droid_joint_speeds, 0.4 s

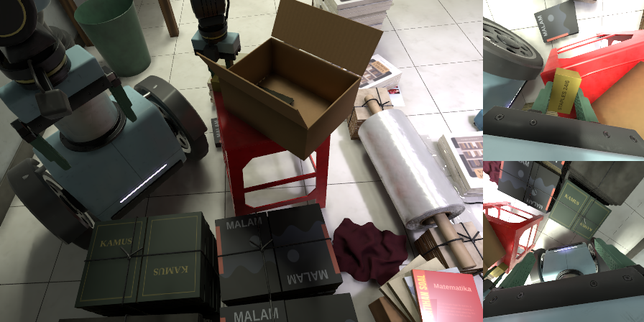R joints 101 19 -111 108 -85 71 -94, 380 -41 652, 0 0 -100, 0 -100 0, 110. L joints -19 51 -15 125 39 -85 150, 232 329 447, 1 -1 -100, 91 42 0, 39. Torso joints 8. Camera 767 -70 979, -46 35 -82, 72 69 -11

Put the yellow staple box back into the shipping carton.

[0.00, 0.00, 0.00, 0.00, 0.00, 0.00, 0.00, 0.00, -0.01, 0.15, 0.13, 0.24, 0.18, -0.16, 0.13, 0.73, -0.001]
